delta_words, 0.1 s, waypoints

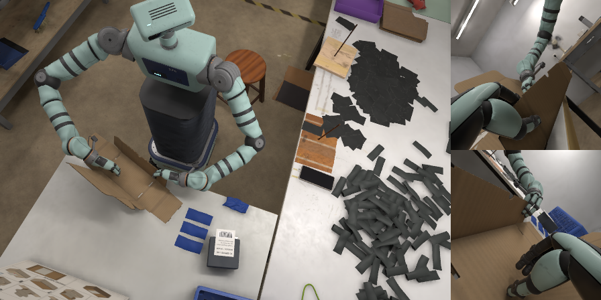R -362 1218 429, 25 96 -14, 87 -28 -41, 20, tips 10 15 107, 18 47 105, 3 48 105. L -178 1201 409, -67 74 10, 74 67 -8, 0, tips 21 -36 102, 17 -49 104, 4 -49 104. Base. Camera 1992, 9 91 41, 100 -10 0

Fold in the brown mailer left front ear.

R right 2 down 6 away 3 tipright 1 close 5t507505500i500500499m500500500 L right 2 down 1 tipaway 0 close 1t495495499i500506498m500502500
